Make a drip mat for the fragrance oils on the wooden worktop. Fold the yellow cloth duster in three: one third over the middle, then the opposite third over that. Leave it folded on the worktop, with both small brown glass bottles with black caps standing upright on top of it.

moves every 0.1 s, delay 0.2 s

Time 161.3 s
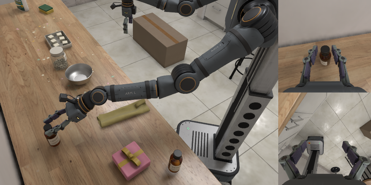C547 R486687558500600500522500598106e566641540 L415684378415542468464500593046e545645404

hold
L503498501500500500472
hold
hold
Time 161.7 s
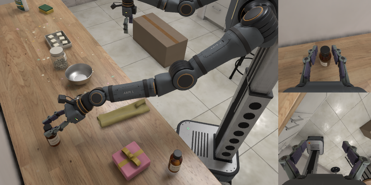C547 R487687558500600500522500598106e566642540 L415685377415542468464500593046e542641406

hold
hold
hold
hold
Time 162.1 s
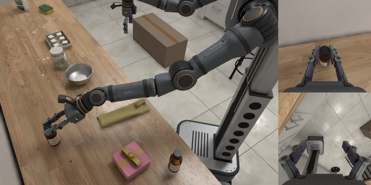C547 R487687558500600500522500597106e566641540 L415685378415542468464500593028e542642406

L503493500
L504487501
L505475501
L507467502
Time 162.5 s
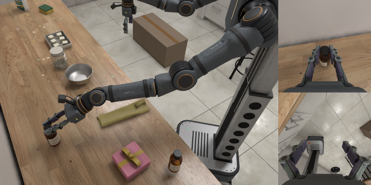C547 R487687558500600500522500597106e566641540 L415684378415542468465500593028e542642406

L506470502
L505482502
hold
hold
